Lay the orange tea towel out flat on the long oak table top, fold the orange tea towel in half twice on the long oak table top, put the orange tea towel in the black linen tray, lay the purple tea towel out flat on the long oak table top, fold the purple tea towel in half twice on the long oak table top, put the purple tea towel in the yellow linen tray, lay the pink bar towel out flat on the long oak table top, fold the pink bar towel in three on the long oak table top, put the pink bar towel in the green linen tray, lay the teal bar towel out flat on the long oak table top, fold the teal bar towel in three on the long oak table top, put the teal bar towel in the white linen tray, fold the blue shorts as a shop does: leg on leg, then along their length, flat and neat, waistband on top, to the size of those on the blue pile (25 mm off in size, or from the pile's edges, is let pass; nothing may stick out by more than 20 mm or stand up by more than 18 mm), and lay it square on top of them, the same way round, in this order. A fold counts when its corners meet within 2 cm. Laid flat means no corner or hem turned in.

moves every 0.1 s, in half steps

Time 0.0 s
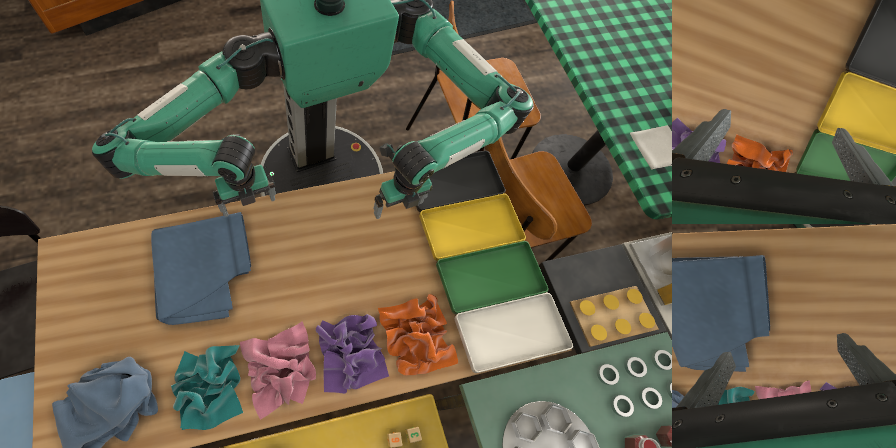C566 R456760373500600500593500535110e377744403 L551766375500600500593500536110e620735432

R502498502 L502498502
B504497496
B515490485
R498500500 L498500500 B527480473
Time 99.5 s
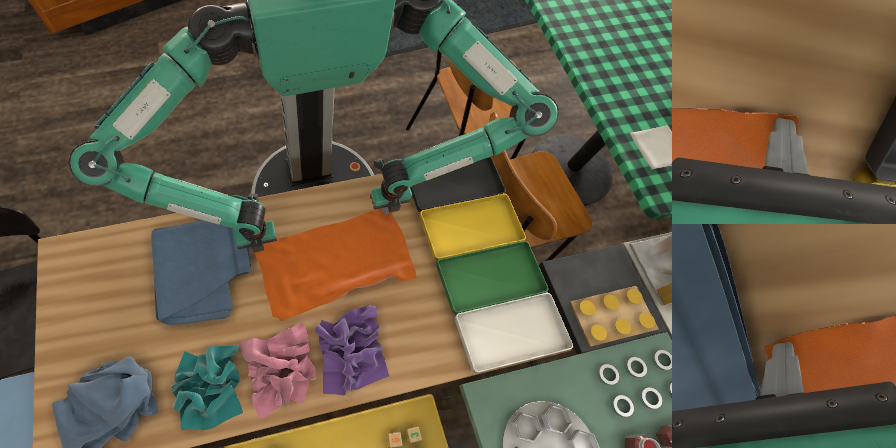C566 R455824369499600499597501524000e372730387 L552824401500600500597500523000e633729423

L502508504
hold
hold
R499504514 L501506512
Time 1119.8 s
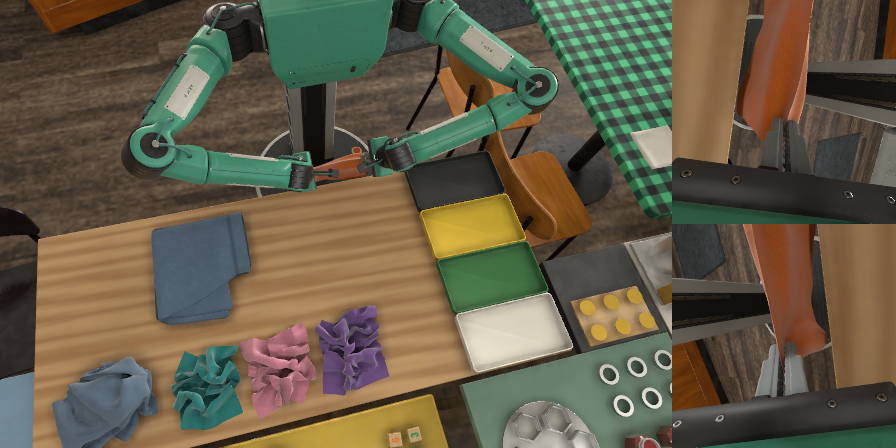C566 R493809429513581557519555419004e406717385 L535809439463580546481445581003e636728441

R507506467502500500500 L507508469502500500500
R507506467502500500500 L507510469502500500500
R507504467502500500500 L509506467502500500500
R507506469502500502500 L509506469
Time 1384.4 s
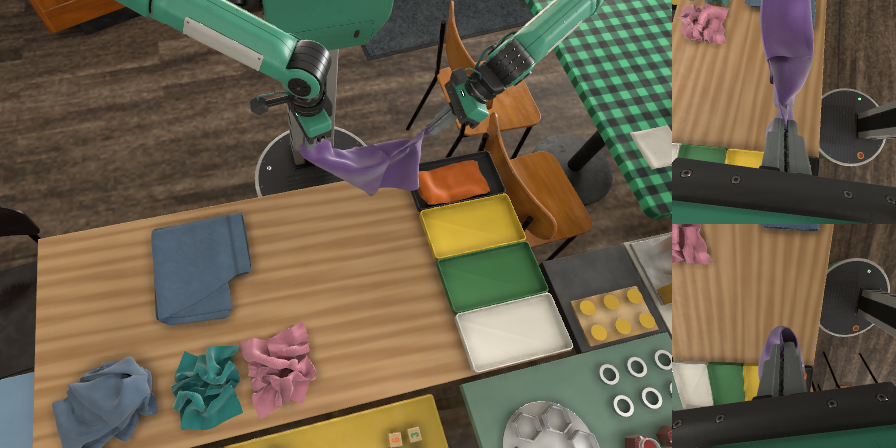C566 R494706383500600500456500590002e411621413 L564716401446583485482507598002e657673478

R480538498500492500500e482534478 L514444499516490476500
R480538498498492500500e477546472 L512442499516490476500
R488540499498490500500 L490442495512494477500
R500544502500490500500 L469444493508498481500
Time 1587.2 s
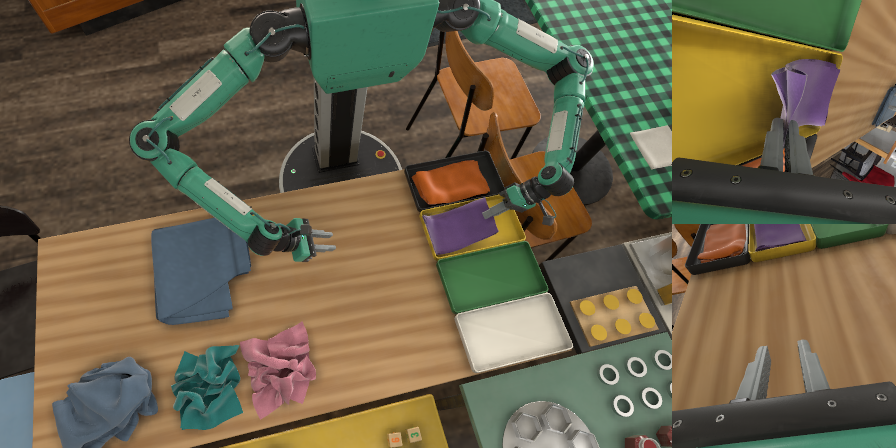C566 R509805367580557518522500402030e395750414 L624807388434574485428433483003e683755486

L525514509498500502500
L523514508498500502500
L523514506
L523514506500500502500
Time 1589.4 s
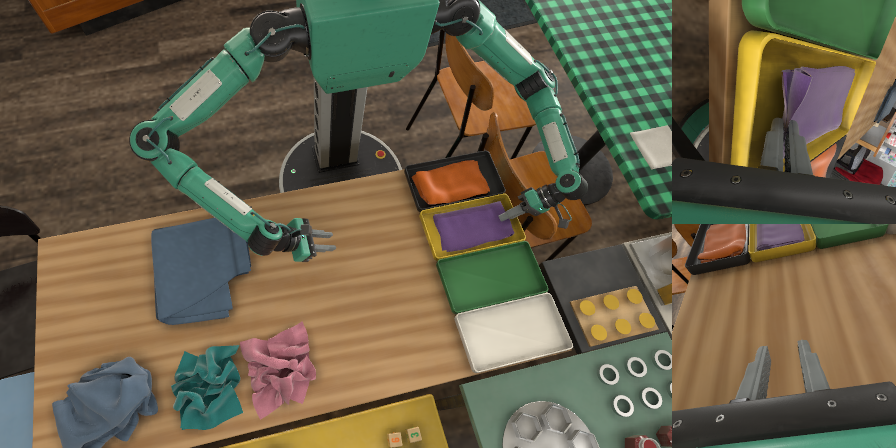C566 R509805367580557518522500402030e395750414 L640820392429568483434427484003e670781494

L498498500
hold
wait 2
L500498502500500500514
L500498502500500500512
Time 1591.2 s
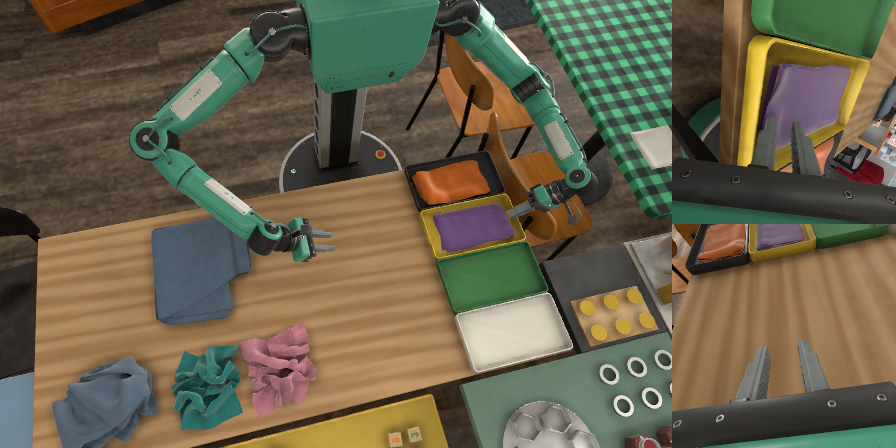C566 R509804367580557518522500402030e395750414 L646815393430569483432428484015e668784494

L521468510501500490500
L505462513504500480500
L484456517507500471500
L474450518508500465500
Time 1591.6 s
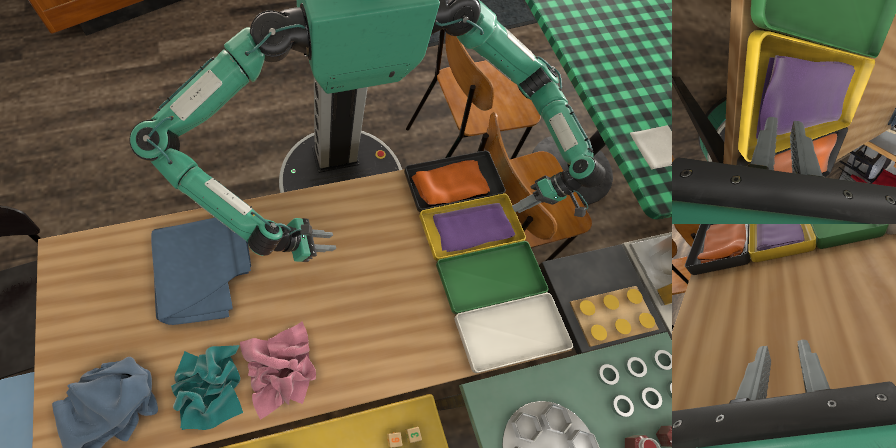C566 R509804367580557518522500402030e395750414 L648807395441579486423439482015e672778495

L470450519510500465500
L470450519510500465500
L470452517510500465500
L454462514507502469500
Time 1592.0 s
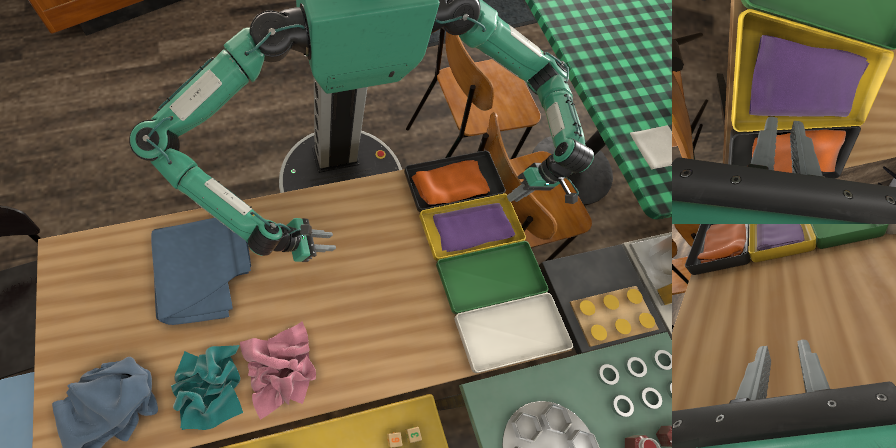C566 R509805367580557518522500402030e395750414 L641797399464593491410463478015e676772492

L437476510507502473500e507476454
L427484507507500473500e509466447
L427482507507500473500e504464436
L427482509507500475500e497470429
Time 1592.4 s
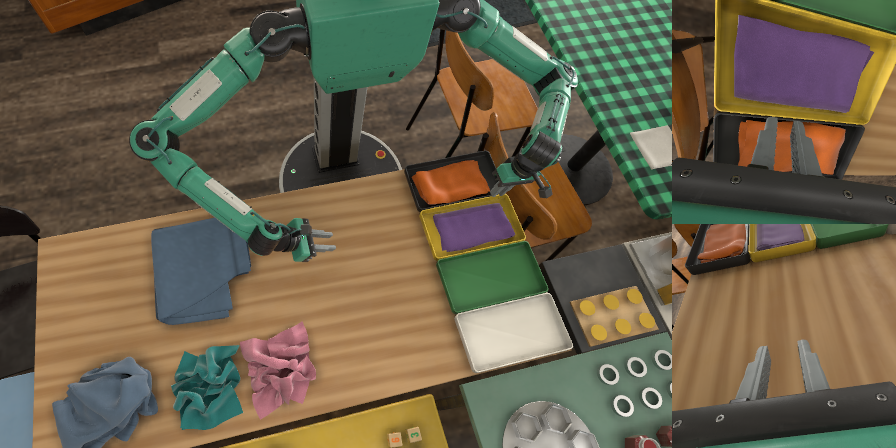C566 R509804367580557518522500402030e395750414 L627792401485599496404484477015e677765481

L435484510506500477500e493472429
L459490508504500484500e493484453
Le496494481
hold
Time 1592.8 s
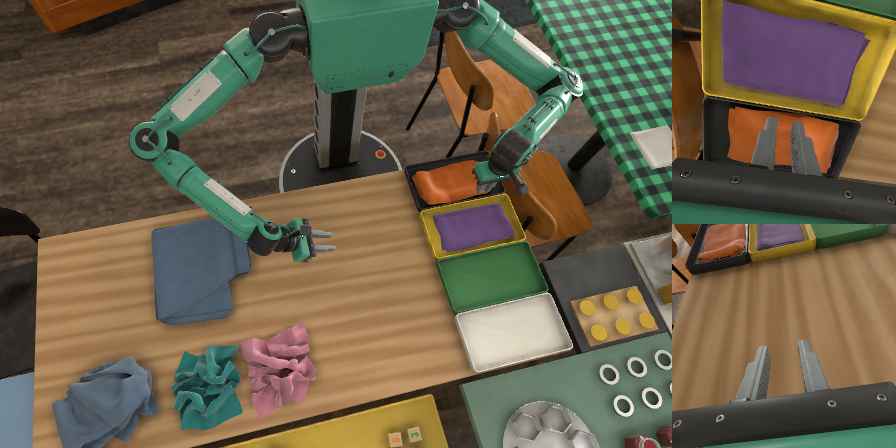C566 R509805367580557518522500402030e395750414 L618791402497600499403497477015e676762472

L502498502
hold
hold
L489494469e493486465
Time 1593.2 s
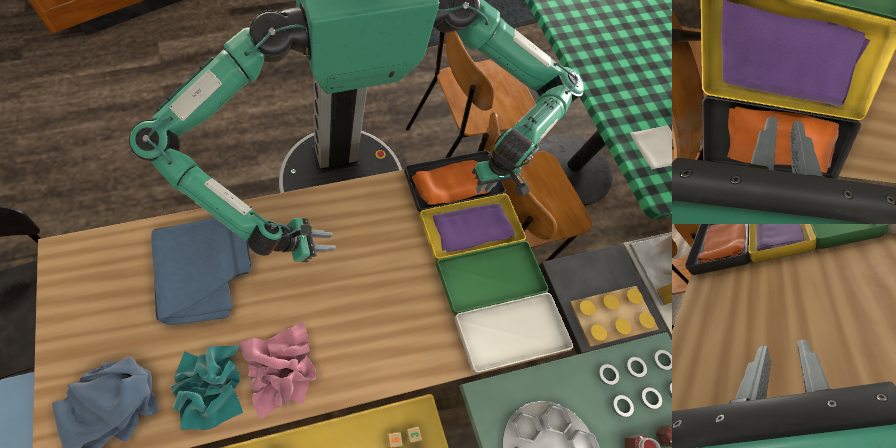C566 R509805367580557518522500402030e395750414 L618790402497600499403497477015e676761472

L480490434e487470432
L480486418e480466422
L480486420e475468427
L480484422e471468429
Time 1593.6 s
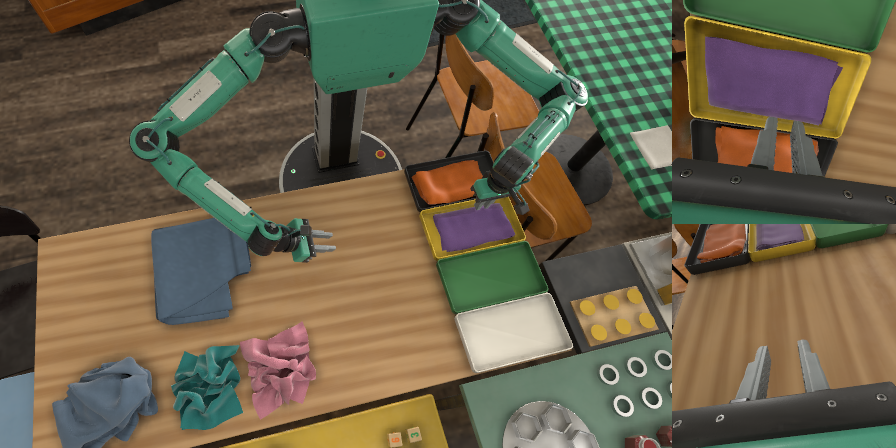C566 R509805367580557518522500402030e395750414 L614788386497600500403497477015e672755457

L479484426e466478432
L487490452
hold
hold
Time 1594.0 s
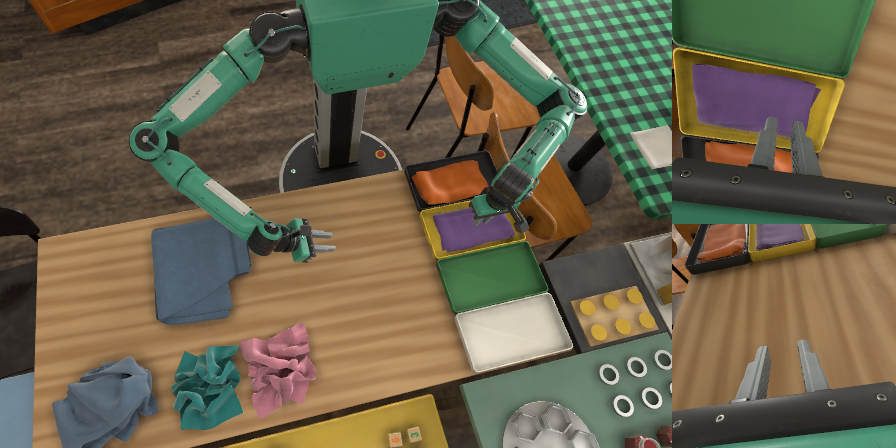C566 R509805367580557518522500402030e395750414 L611786375497600500403497477015e668752448

hold
L502498502
hold
hold
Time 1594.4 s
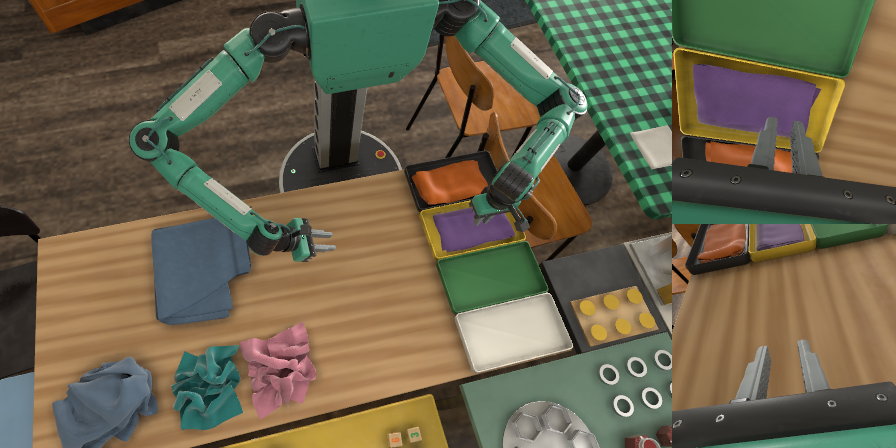C566 R509805367580557518522500402030e395750414 L611786375497600499403497477015e668752448

L502498502
hold
hold
hold
B499496500
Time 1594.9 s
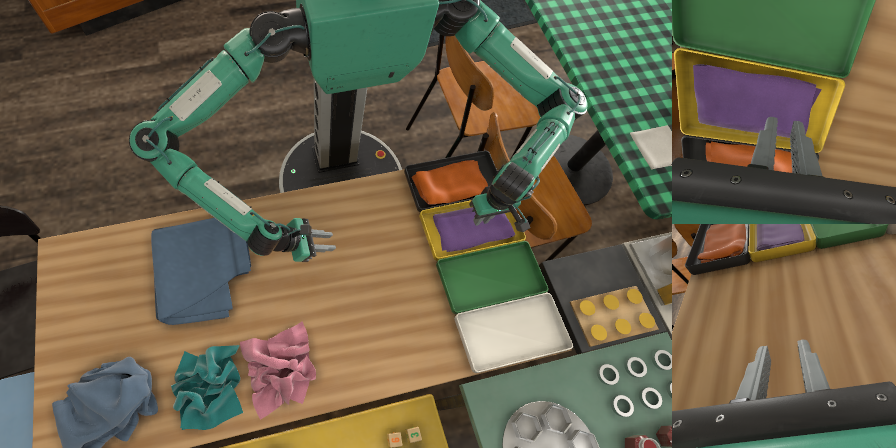C566 R509805367580557518522500402030e395750414 L611786375497600499403497477015e668752448

B494485501
L498498502 B488471501
B484459502
B482453502
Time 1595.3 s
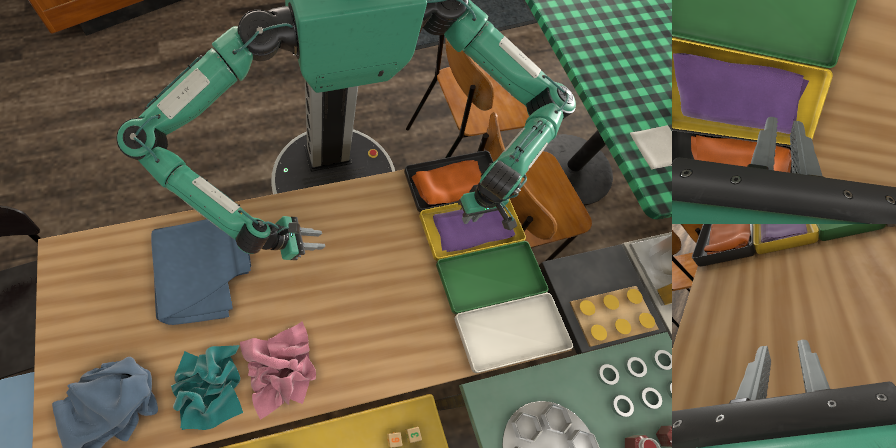C566 R498804369580558518522500402030e383750416 L600787377496600499403496477015e656752450

B481452502
B483458501
B488469501
B494484501
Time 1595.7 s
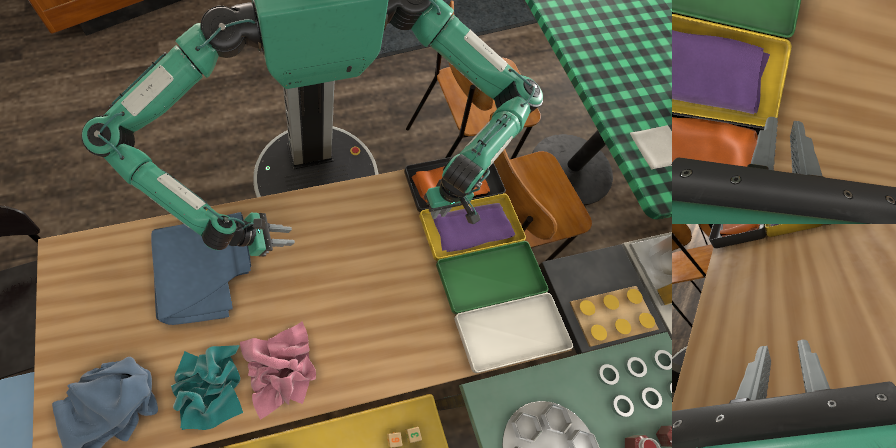C566 R478805371580557519522500403030e365750417 L581786380497600499403497476015e638752454

hold
hold
hold
hold
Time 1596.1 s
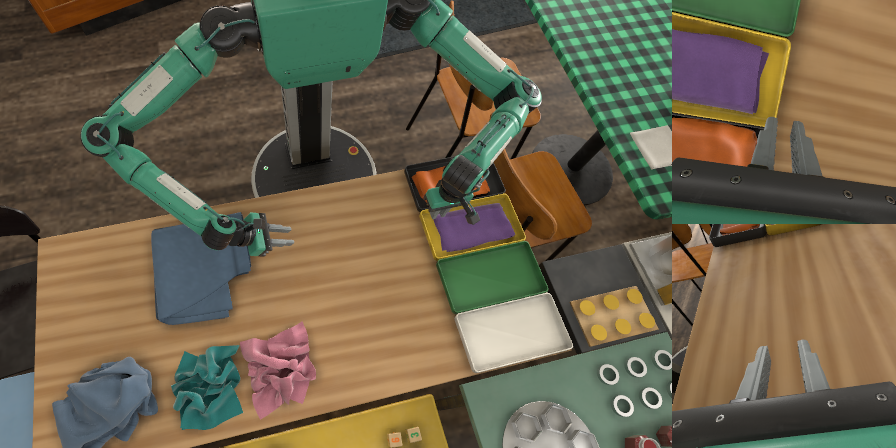C566 R479805371580558519523500403030e364750417 L582787380496600499403496476015e637752454

hold
hold
hold
hold
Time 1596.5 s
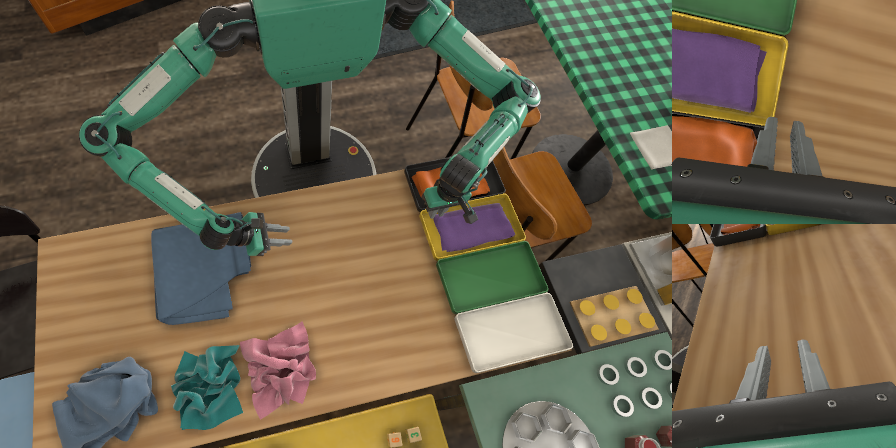C566 R478805371580557519523500403030e364750418 L580786380497600499403497476015e636752454

hold
R494492495493492509514
R487488487486484519500
R484486480482482524500
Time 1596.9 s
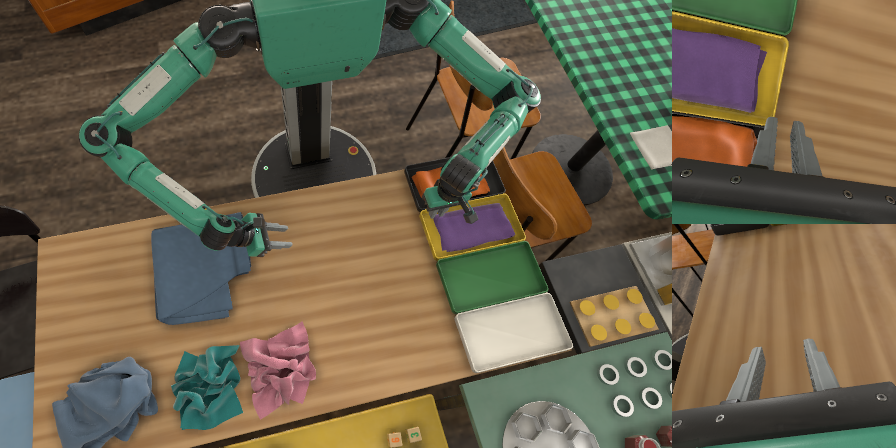C566 R477803370575563520528497404044e365748415 L581786380497600499403497476015e637752454

R482488480484482524500
R482488482484480524500
R484490482484480524500
R484488480482480522500
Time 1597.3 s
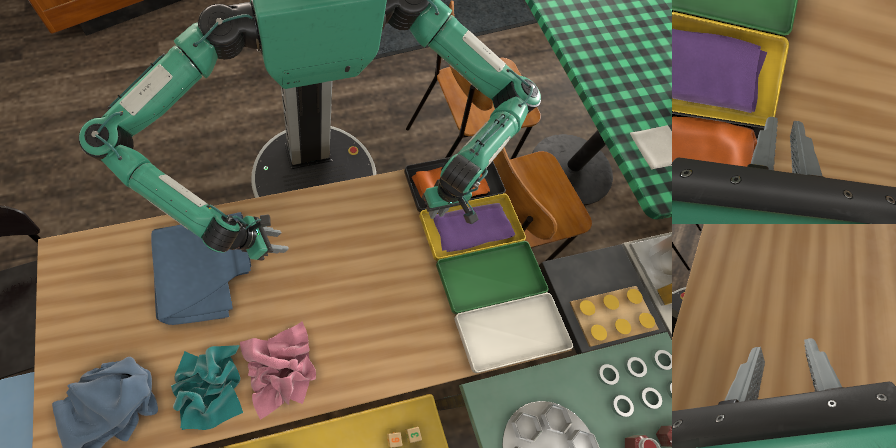C566 R473801365559578521543492410044e368744410 L581786380497600499403497476015e637752454

R482486482482482522500
R482486482484482524500
R484486482484480524500
R484486482484480523500
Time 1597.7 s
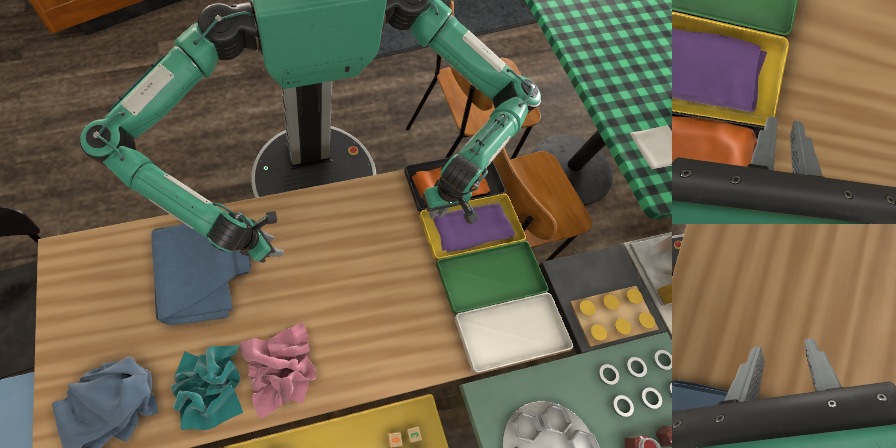C566 R470799361542589517557489418044e371740406 L581786380497600499403497476015e637752454

R484486482482482524500
R484484480482482524500
R484484480484480524500
R482484480484480524500
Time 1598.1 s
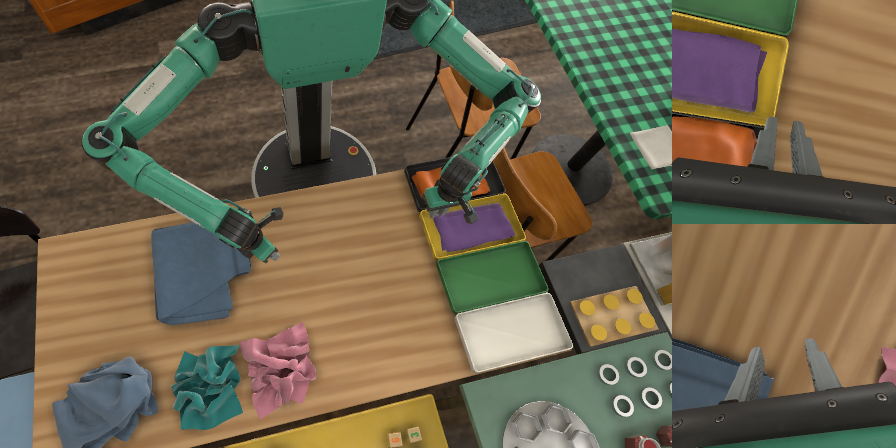C566 R466796356523597510569491429044e375736402 L581786380497600499403497476015e637752454

R482484480484482523500
R482482478484482523500
R482482478482480524500e520476482
R484482478482480524500
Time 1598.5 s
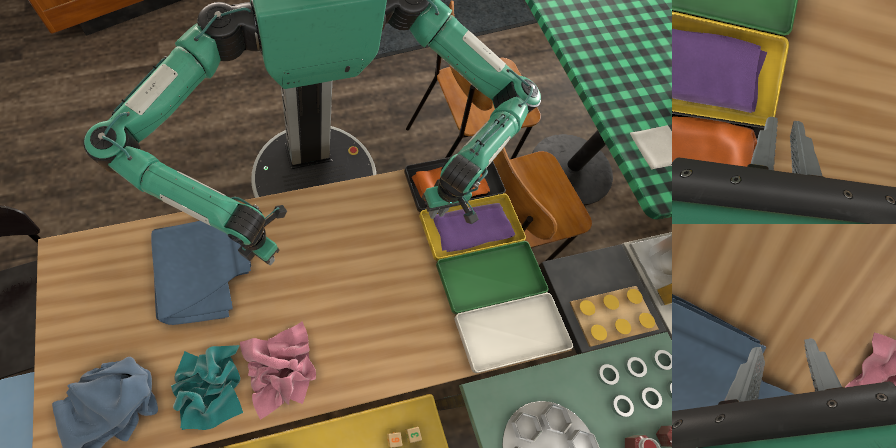C566 R462793351505600500580496440044e378732399 L581786380497600499403497476015e637752454

R486484477484480523500
R489490473486474515500
R493494467489468505500
R495498465490466501500
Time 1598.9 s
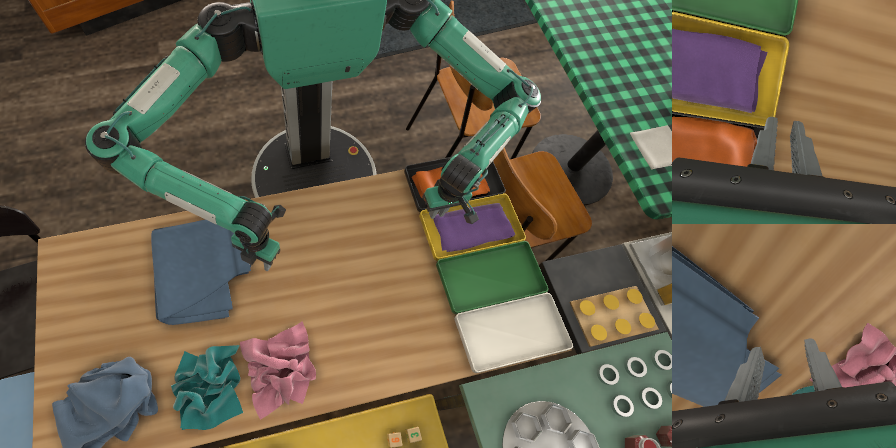C566 R460791345496599490590499457044e381729397 L581786380497600499403496476015e637752454

R498498464490466501500
R498498464490466501500
R497498466490466501500
R497498466490464501500
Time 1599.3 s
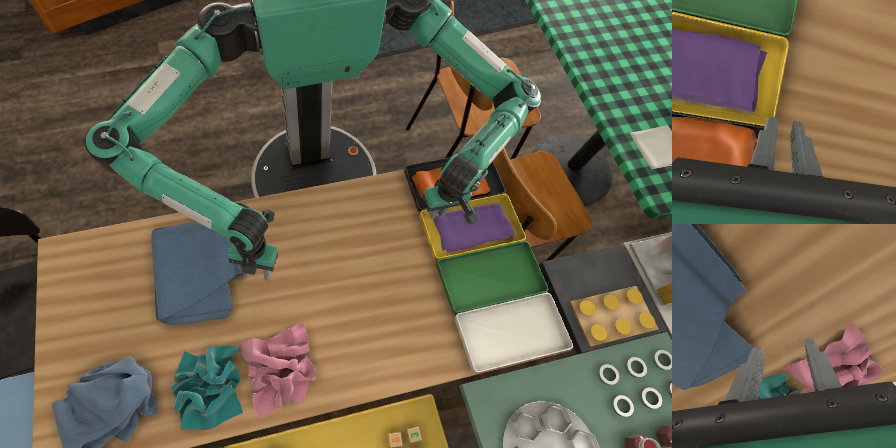C566 R459791337499598482598498482044e381729397 L581786380497600499403496476015e637752454

R497498466492464499500
R499498466492466499500
R499498466490466501500
R499498466490464501500
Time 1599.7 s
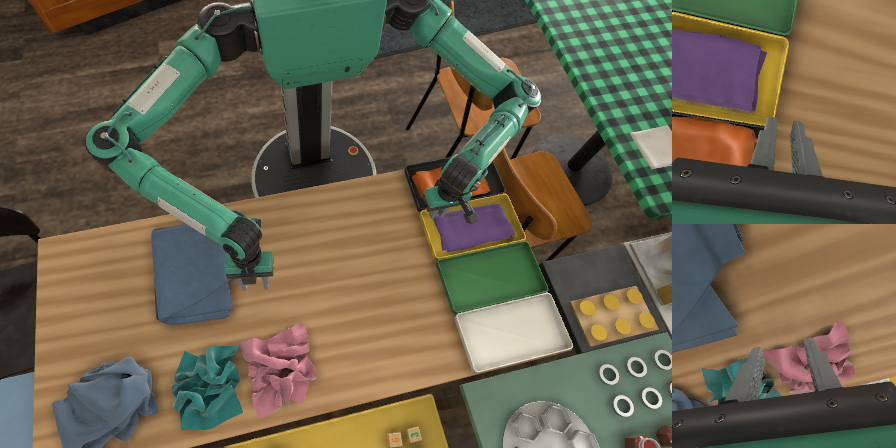C566 R459791329504597476600498508044e381729397 L581786380497600499403497476015e637752454

R499498468490466501500
R499498468490466501500
R499496470490468501500
R500496480494480499500
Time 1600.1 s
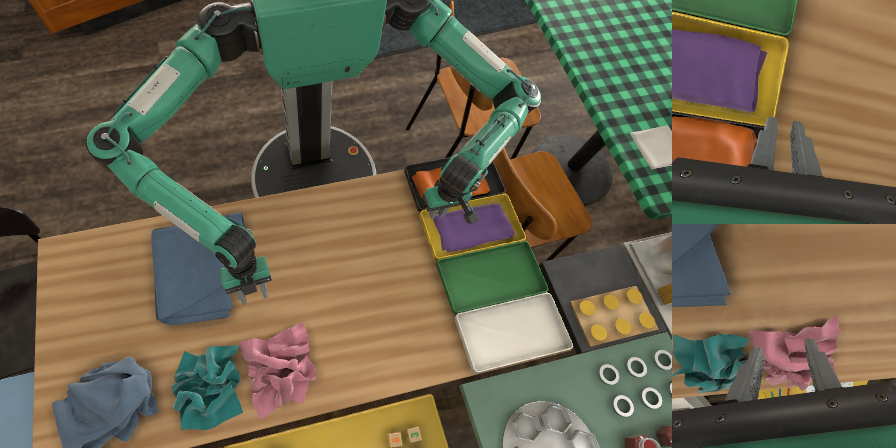C566 R458791321510595471594500533044e381730397 L581786380497600499403497476015e637752454

hold
hold
hold
hold
L500498500498500498500
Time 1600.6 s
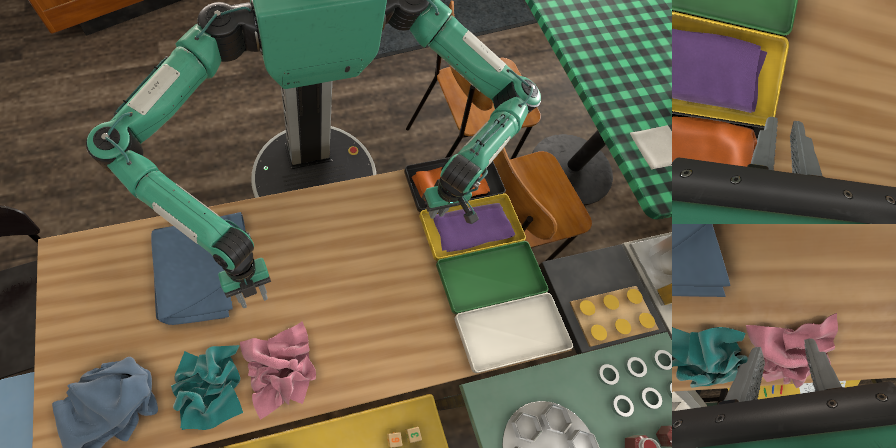C566 R458791320511595471593500536044e381730397 L581786380497600499403497476015e637752454

L499498494496498496500
L495496489492496495500
L493494485489494493500
L494490479485492490500
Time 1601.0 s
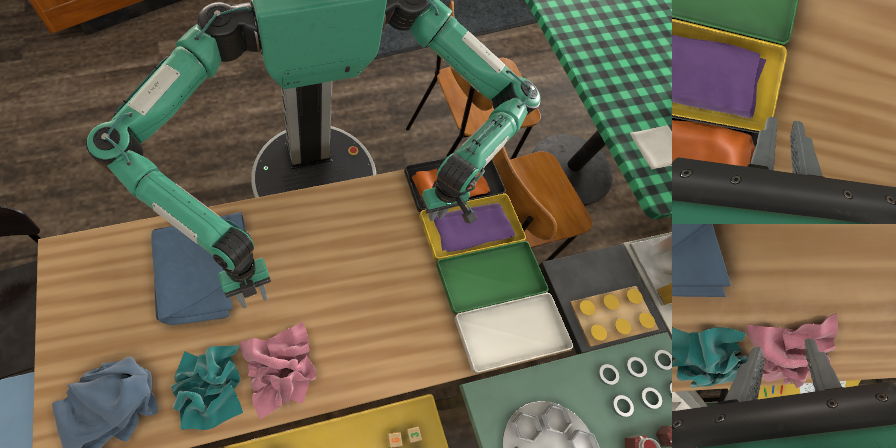C566 R458791320511595471593500536044e381730397 L580786378501600494404499474015e636752453

L491488473481490488500
L487484469477488488500
L483480464471488487500
L482472460467486487500
